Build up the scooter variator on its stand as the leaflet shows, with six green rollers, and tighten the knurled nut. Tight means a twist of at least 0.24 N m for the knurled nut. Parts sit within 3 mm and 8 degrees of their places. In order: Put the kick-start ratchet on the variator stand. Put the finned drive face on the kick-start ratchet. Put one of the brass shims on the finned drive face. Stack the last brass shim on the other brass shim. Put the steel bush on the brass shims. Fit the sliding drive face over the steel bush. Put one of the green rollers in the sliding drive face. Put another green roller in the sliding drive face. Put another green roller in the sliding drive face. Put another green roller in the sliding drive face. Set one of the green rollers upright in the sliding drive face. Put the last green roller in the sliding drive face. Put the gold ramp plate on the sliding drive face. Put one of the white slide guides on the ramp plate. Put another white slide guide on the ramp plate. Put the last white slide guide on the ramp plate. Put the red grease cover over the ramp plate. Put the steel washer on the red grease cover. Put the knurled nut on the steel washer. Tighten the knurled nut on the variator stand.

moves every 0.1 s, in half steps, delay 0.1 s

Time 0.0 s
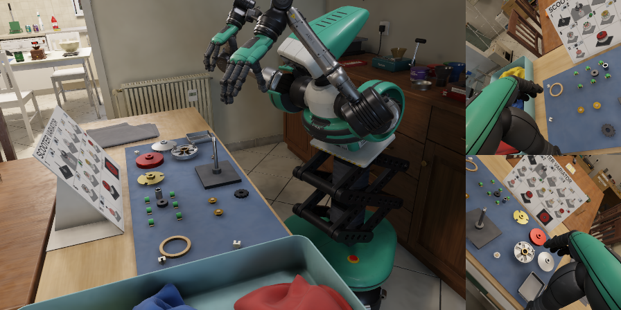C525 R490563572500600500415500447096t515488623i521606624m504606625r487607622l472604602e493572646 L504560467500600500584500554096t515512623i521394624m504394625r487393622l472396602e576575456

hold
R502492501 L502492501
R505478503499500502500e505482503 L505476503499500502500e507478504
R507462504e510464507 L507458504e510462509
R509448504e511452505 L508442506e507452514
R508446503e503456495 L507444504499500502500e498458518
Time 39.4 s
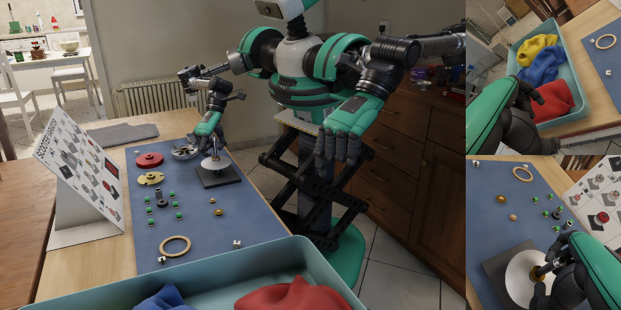C525 R477620510513599494433505426020t516522607i517571608m506543572r490540563l478539557e454582610 L544579399499600500586500551038t515490624i515418625m506457574r490460566l479461560e632539462

R502438458501500503500r500500502
R503476427503500507500m500500501e500482418
R506518402503500507500e511494401
R506550391502500508500
R506564388500500510500 L500500500
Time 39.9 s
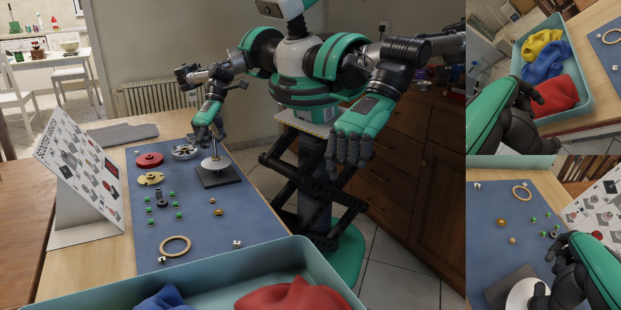C525 R478610496511599496433504426020t517522607i517571608m506543574r490540566l478539559e453577593 L547579397500600500585500553038t515490624i515418625m506457574r490460566l479461560e632538462

R507570389502500511500 L500498500500498500500
R507572389500500510500
R508570392500502510500e555514407
R507566401500500510500e560508415
R503548425
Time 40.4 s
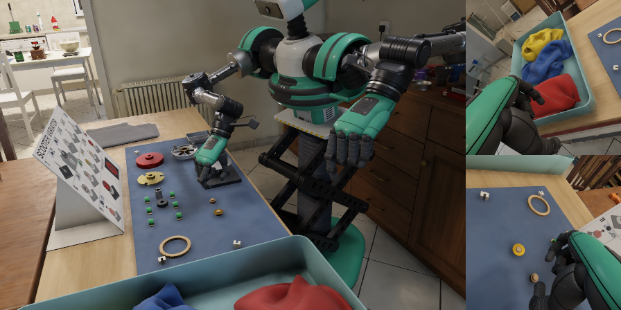C525 R479628467503600499432501426020t517522607i517571608m506543574r490540566l478539559e465582566 L547579397500600500585500553038t515490624i515418625m506457574r490460566l479461560e632538462

R502532451497500505500
R501516477
hold
hold
R499502502500500500500
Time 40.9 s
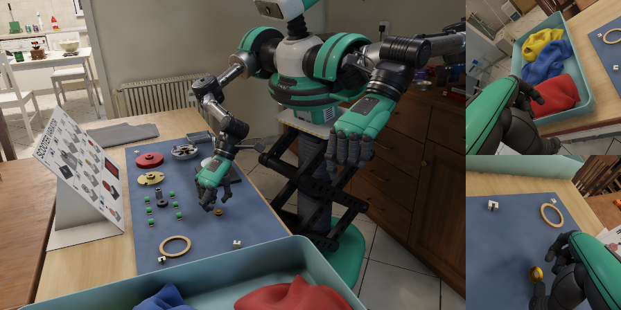C525 R479635455499600499432498426020t517522607i517571608m506543574r490540566l478539559e474583557 L547579397500600500585500553038t515490624i515418625m506457574r490460566l479461560e632538462

hold
Rt500501500i500499500
R500506500
R500514500
R500522500
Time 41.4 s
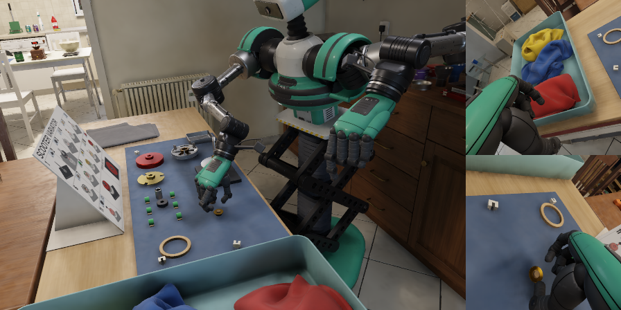C525 R479636455499600499432498426019t517523607i517571608m506543574r490540566l478539559e474583557 L547579397500600500585500553038t515490624i515418625m506457574r490460566l479461560e632538462

R500524500
R499518502
R499510502
R500504500
R500502500
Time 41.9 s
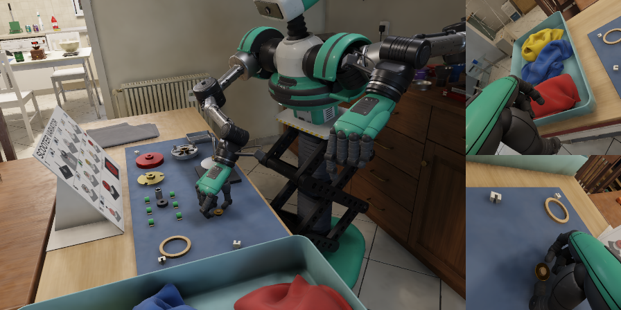C525 R479641455499600499432498426019t517523607i517570608m506543574r490540566l478539559e475586557 L547579397500600500585500553038t515490624i515418625m506457574r490460566l479461560e632538462

hold
hold
Rt500502500i500497500
R499498502t501508500i501492500
Rt501511500i502489500
R500498500t500505500i500499500
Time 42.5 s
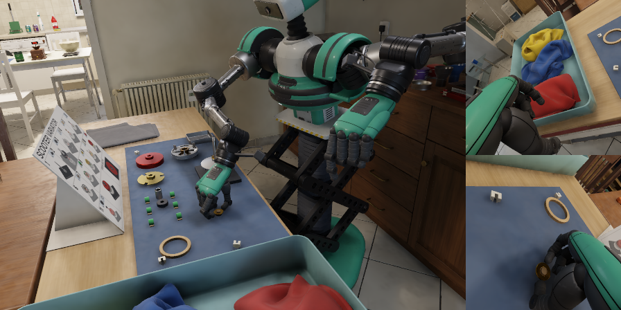C525 R479641455499600499432498426015t517526607i517567608m506543574r490540566l478539559e475586557 L547579397500600500585500553038t515490624i515418625m506457574r490460566l479461560e632538462

R503498499t500499498i500499498m500500499r500500499
R501496498t500501497i500496496m500500497r500500497l501500497
R500490500t500502497
R501482503t501505499i501495499m500500497r500500497
R500466514t500503499i500497500m500500497r500500497l501500498
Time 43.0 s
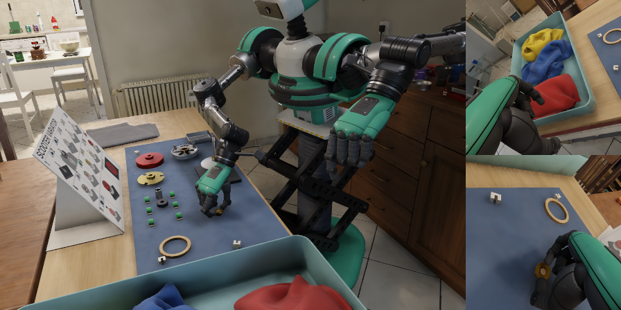C525 R479640455499600499432498426010t517529606i518563606m506543572r490540564l479539557e475585557 L547579397500600500585500553038t515490624i515418625m506457574r490460566l479461560e632538462

R497446529m500500497l500500498e471478521
R496432555m500500497r500501498l500501498e453472541
R497424580t500502499
R496420596
R495418600
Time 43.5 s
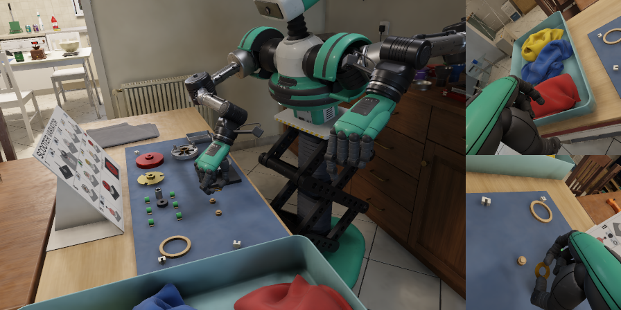C525 R479626466499600498432498426009t517529606i518564607m506544567r491541560l479540554e465581565 L547579397500600500585500553038t515490624i515418625m506457574r490460566l479461560e632538462

R496422599
R498428593e465470566
R498444571
R498464547
R499482523
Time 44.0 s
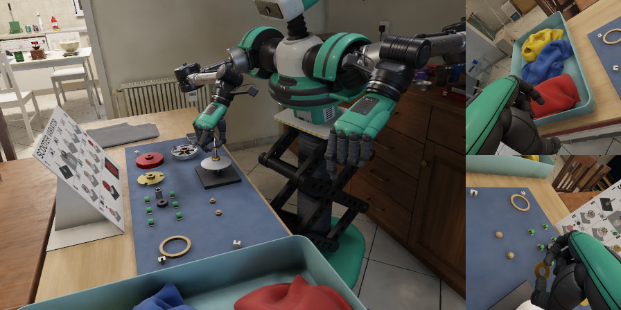C525 R478607490499600498432497426009t518529607i518564607m506544567r491541560l479540554e455574583 L547579397500600500585500553038t515490624i515418625m506457574r490460566l479461560e632538462

hold
hold
hold
R500500510504500498500
R499500523508500496500
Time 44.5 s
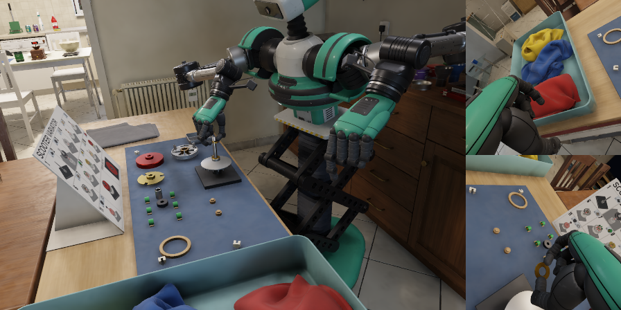C525 R478605493499600499432498426009t518529607i518564607m506544567r491541560l479540554e454574585 L547579397500600500585500553038t515490624i515418625m506457574r490460566l479461560e632538462

R495500543513500495500
R495502557518502491500
R496504563519502489500
R495504557518500491500
R496506541513500492500
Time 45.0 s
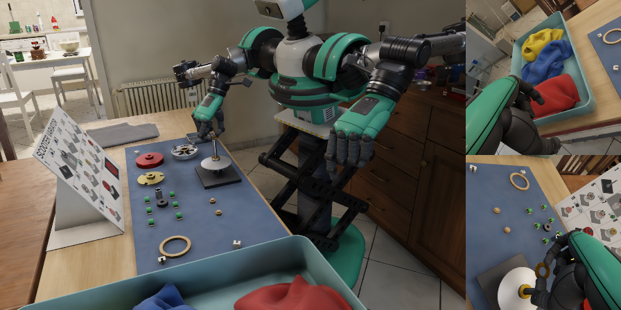C525 R478605505506599511432512428009t518529607i518564607m506544567r491541560l479540554e453574591 L547579397500600500585500553038t515490624i515418625m506457574r490460566l479461560e632538462

R499508523509500494500
R499512512
R499516504e498500506
R500522500
R500524500497500498500
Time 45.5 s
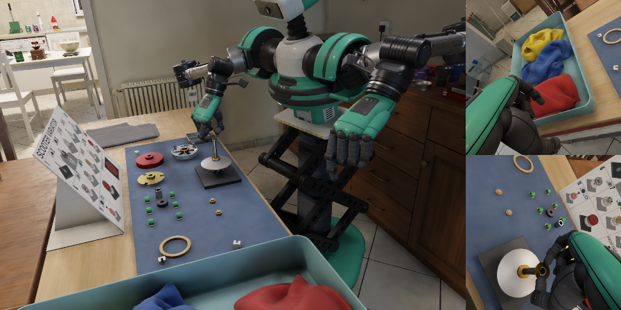C525 R477608511510598518433520429009t518529607i518564607m506544567r491541560l479540554e452574595 L547579397500600500585500553038t515490624i515418625m506457574r490460566l479461560e632538462

R500522500490500491500
R499520502484500484500
R499524502483500482500
R499530502487500484500
R500536500491502492500
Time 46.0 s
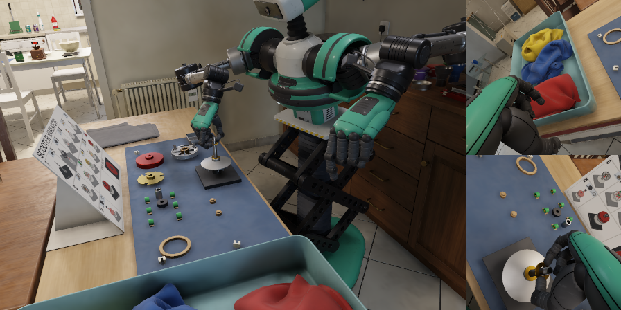C525 R477614511519598509435519427009t517529607i518564607m506544567r491541560l479540554e453579603 L547579397500600500585500553038t515490624i515418625m506457574r490460566l479461560e632538462

R502540501495502497500
R502536501498500499500
R500528500
R500516500
R502510501
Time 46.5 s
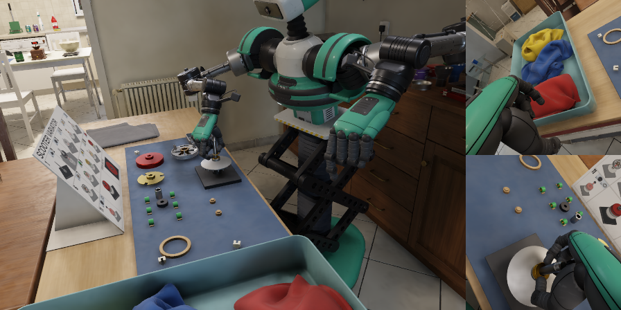C525 R477624511523597505435519426009t517529607i518564607m506544567r491541560l479540554e454584607 L547579397500600500585500553038t515490624i515418625m506457574r490460566l479461560e632538462

hold
Rt500503498i500498500r499501499
hold
hold
Rt500501499i500499500 L486506510502498501500t500494500i500506500
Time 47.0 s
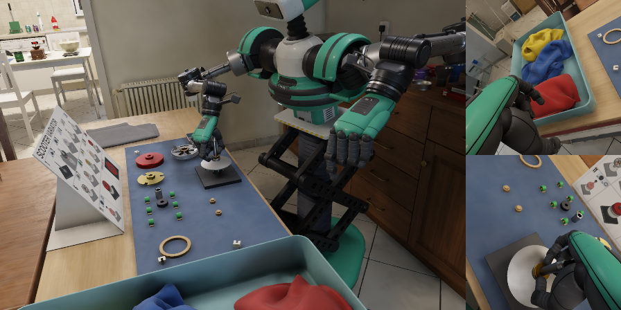C525 R477625511523597504435519426009t517529607i518563606m506544567r490541560l479540554e455585607 L547579397500600500585500553038t515490624i515418625m506457574r490460566l479461560e632538462

R500500500t500499500r501500500 L469512525502494501500t500489500i500511500
Ri500501500 L442524543503490502500t500488500i500511500
R500498500t500498500i500502500 L421532560505484503500t500498500i500502500
R502496501t500497500i500503500 L407540570505482503500t501494499i501507499m500500499r500500499l500500499
R502494501t500497500i500503500 L402542574505480503500t500498500i500502500m500500501r501500500l501500500
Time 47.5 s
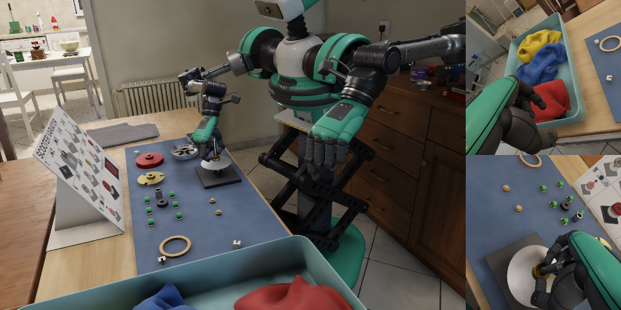C525 R477625511523597505435519426011t517528607i518565606m506544567r491541560l479540554e454585607 L535584405498600502580500560022t515479624i515428625m506457574r490460566l479461560e629538460

R500490500t499495500i499505500m500500503r499500502l500500502 L402542574504480505500t500500501i500499500r500500501l501500500e455562445
R498482499i499504501m500500505r499500503l500498503 L402542574504482505500t500496499i500504499m500499500r500500499l500500499
R498468499i499503501m500500505r499500503 L411538568506482506500t500499500i500501500m500499500r499500500l499500500
R500454500t500499500m500500504l500499503e492476494 L418536561504482505500t500493498i500506499m500500499r500500499l500500499e410652458
R492442509r500500502 L417534562504482505500t500501501i500498501m500500501r500500501l500500501
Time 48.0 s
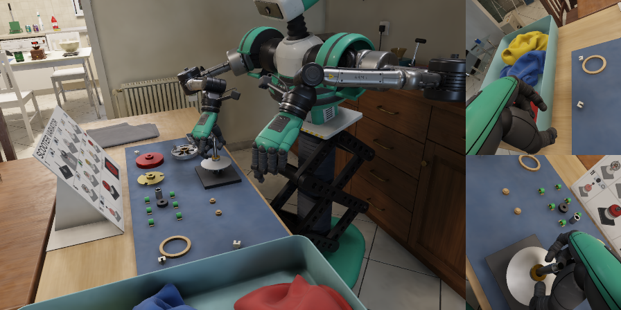C525 R477621511523597505435519426020t516522607i517570607m506543571r490541562l479539557e454583607 L510595424494600506569499573016t515475624i516432625m506456574r490460565l479461559e615560446

R478432526501500503500r500500502 L406536572502482504500
R459432547499498504500m500500501l500500501 L400542577502482504500t500503501
R438440567498498506500r500499501 L399540579501482506500
R426450581499498509500r500499501 L401542578503480507500
R422456587499496509500 L401542578503480507500
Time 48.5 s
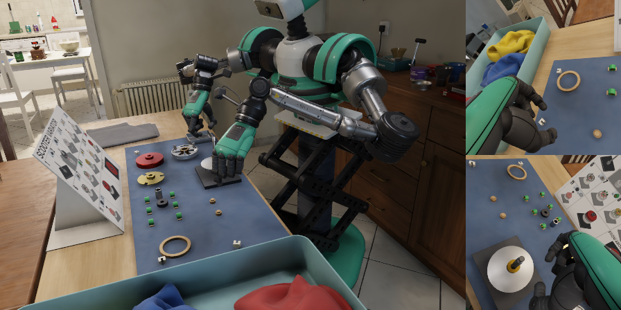C525 R469604520520598504435516426020t516522607i517571607m506543574r490541565l478539559e453575616 L486605442488599508555500584018t515476625i516430626m506456574r490460566l478461560e584588444

R422458587499496509500r500500501e527464603 L401542578503480507500e389536539
R419458588499498509500 L401542575501480506500e394526547
R419456588498498511500 L402542574501480506500e398522554
R421456589499496509500 L403544577502480508500e403518562
R421458589499496509500 L404544575502480508500
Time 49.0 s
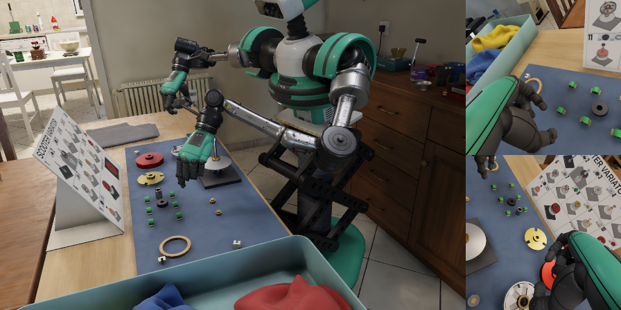C525 R448593543511599502436509424020t516522607i517571607m506543574r490540566l478539559e461566642 L459616462482598508538499592018t515476625i516430626m506456574r490460566l478461560e554598455

R419456588498498511500 L407540570500482507500
R420458586498498511500 L421534560501484506500
R425460582499496509500 L444526544501488506500
R437466571498496506500 L469516525
R456474550498498506500 L487508508
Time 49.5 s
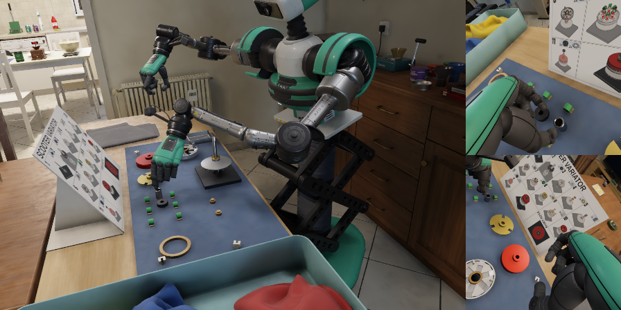C525 R427582566503600501438502422020t516522607i517571607m506543574r490540566l478539559e472560658 L437625480476597506523500597018t515476625i516430626m506456574r490460566l478461560e534599473

R474484528
R488492511
hold
R500500500
hold
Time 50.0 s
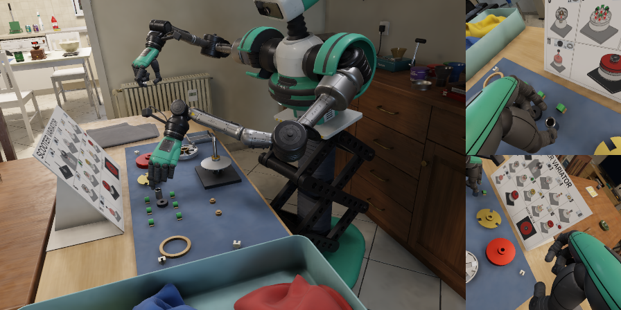C525 R420578573500600500439500421020t516522607i517571607m506543574r490540566l478539559e475559660 L435626481475597506523500597018t515476625i516430626m506456574r490460566l478461560e532599475

L501502498
L502510497
L502520497500498500500
L502528497
L501526498
L501518498e503502495
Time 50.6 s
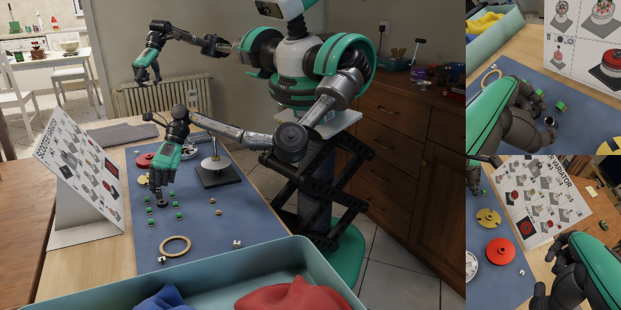C525 R420578573500600500439500421020t516522607i517571607m506543574r490540566l478539559e475559660 L435630480475597506522500598018t515476625i516430626m506456574r490460566l478461560e533601475

L500510500
hold
hold
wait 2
L499500502t500496500i499503500
Lt500491500i500508500
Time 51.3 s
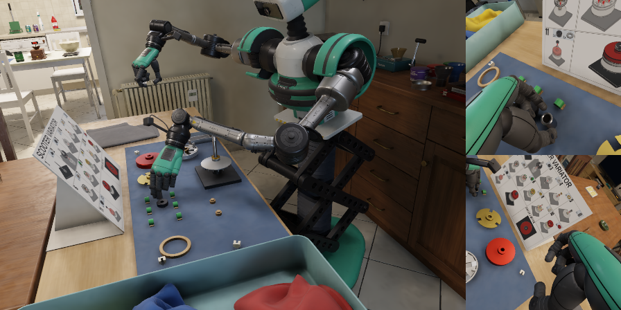C525 R420578573500600500439500421020t516522607i517571607m506543574r490540566l478539559e475559660 L435633480475597506522500598018t515476625i516430626m506456574r490460566l478461560e534601475

Lt500488500i501512500
Lt500495499i500505499m500500499r500500499l500500499
L503498499t501491497i501508497m500500497r500500497l501500498
Lt501487495i502512495l501500497
Lm500500497r500500497
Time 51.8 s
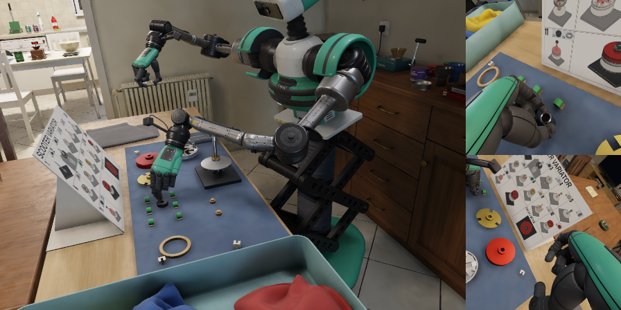C525 R420578573500600500439500421020t516522607i517571607m506543574r490540566l478539559e475559660 L435633480475597506522500598007t515468624i515437625m506456573r490460565l479461559e534601475

L500496500t501489497m500500497r500500497l501500497
L500490500t500497500i500502500m500500497r500500497
L502484501500502500500t500500501i500500501m500500497r500500497l501499498
L508472506500506500500t499507503i498493503m500500505r500500505l500500504
L508474506t499506502i498496502
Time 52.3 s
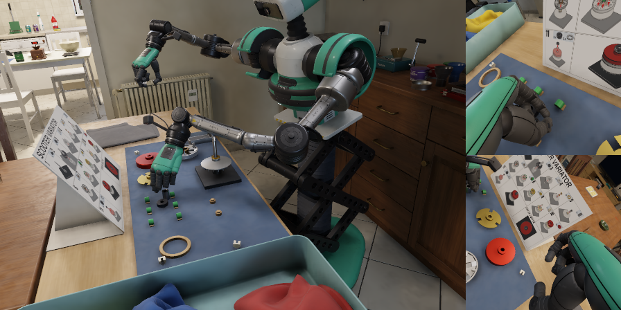C525 R420578573500600500439500421020t516522607i517571607m506543574r490540566l478539559e475559660 L436631480475597506523500597000t516459622i517445623m506456568r490460561l479461555e534601474

Lt500499500i499500500m500500504r500499504
Lt500500501i500501500m500500501r500499501
Lt500498500i500501500
L503498499500492500500t500501500i500498500
L506496499500478500500t500507500i500494501
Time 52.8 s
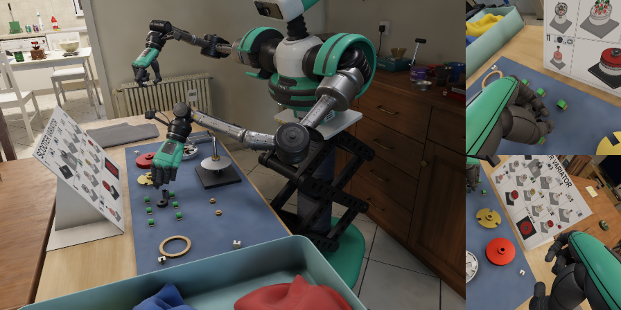C525 R420578573500600500439500421020t516522607i517571607m506543574r490540566l478539559e475559660 L437628481475597506525500597000t515463624i516442625m506456574r490460566l479461559e534600473

L508496498500456500500t500512500i499489500
L509496497500436500500t500512500i499490500
L511496498500434500500
L511496498498444499500e465478537
L508496498498454499500e467456514
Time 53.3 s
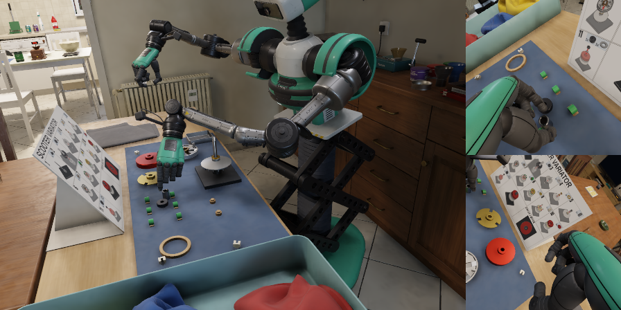C525 R420578573500600500439500421020t516522607i517571607m506543574r490540566l478539559e475559660 L439627480474597497484499599016t515475624i515431625m507456574r490460566l479461559e527599482

L507496497500458500500e465424488
L506496494500462500500e468420486
L507496493500468500500e475438495
L504498498501482498500e487468501
hold
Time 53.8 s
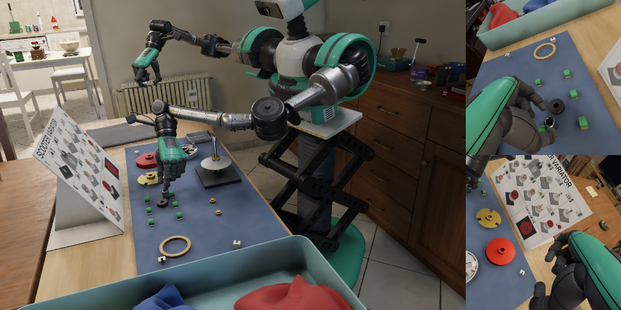C525 R420578573500600500439500421020t516522607i517571607m506543574r490540566l478539559e475559660 L441627479477596486449500586018t515476624i515431625m507456574r490460566l479461559e519584482

hold
hold
L503506499
L503516499
L504524498
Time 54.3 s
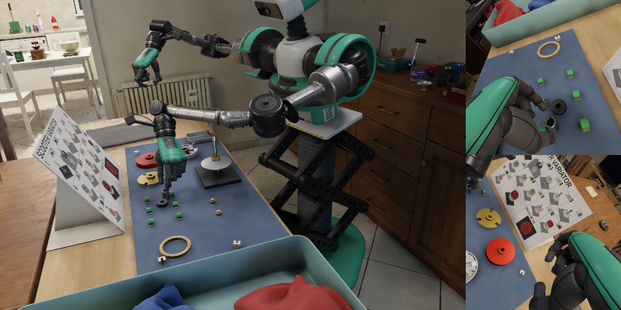C525 R420578573500600500439500421020t516522607i517571607m506543574r490540566l478539559e475559660 L441628479478597486447500585018t515476624i515431625m507456574r490460566l479461559e519582483

L503526499
L503522499
L502514501
hold
L500500500
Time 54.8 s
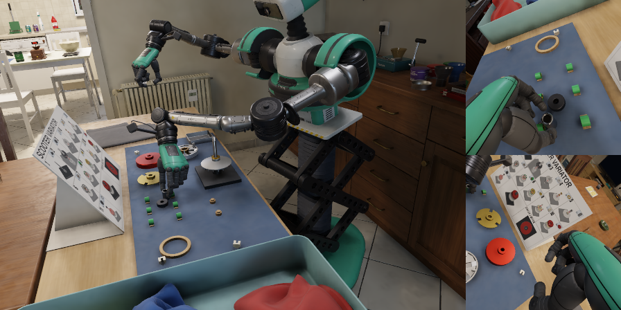C525 R420578573500600500439500421020t516522607i517571607m506543574r490540566l478539559e475559660 L442633479478597486447500585018t515476624i515431625m507456574r490460566l479461559e519585483

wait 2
Lt500494500i500504500
L498500499t500489500i500509500e497490498
Lt500489500i501510500e498488496
Lt500498500i500501500
L502498501t501496498i501504498m500500499r500500499l500500499
L502496501t501491496i501509496m500500497r500500497l500500497
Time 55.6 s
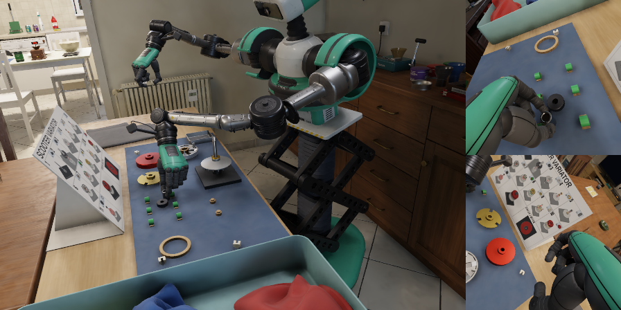C525 R420578573500600500439500421020t516522607i517571607m506543574r490540566l478539559e475559660 L441633479478597486447500585007t515469625i515436626m507456574r490460566l479461559e519584483

L500490500t501489497i501511497
L500480500m500500497r500500497l501500497
L503458502499502502500t501490497m500500497r500500497l501499498e500480486
L508436506499506502500t502489497i502511497m500500497l501499498e503458471
L524420518502518501500m500500497r500500497l500500498e511430445
